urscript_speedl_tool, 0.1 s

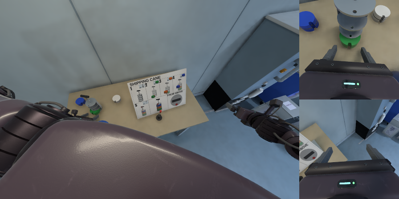R 486 485 233, 29 64 71, 93 0 -37, 110. L -441 721 285, 12 70 70, 98 0 -17, 77. Base. Camera 751, 0 86 51, 100 0 0

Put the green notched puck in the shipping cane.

speedl(in_tool([0.000, 0.000, 0.000, 0.00, 0.00, 0.00]), a=5) # right
rq_move(0) # right
speedl(in_tool([0.000, 0.000, 0.000, 0.00, 0.00, 0.00]), a=5) # left
rq_move(154) # left
set_base([0.000, 0.000, 0.00])
